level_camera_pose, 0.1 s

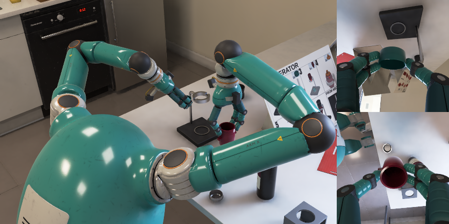R 127 706 1000, 0 100 0, 84 0 55, 38, tips 0 -28 145, 12 27 147, -12 28 146. L 8 782 1297, 58 77 25, -39 0 92, 43, tips 0 30 145, 12 -31 147, -12 -30 147. Base. Camera 979, -3 54 84, 100 6 0
R532677500500600500584500555038t500500500i500500500m500500500 L502696574558577525461500592043t500500500i500500500m500500500 B500500500

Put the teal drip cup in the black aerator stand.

R532677500500600500584500555024t500519494i500486497m500483495 L502703574556578528455500589028t500491498i500507499m500507499
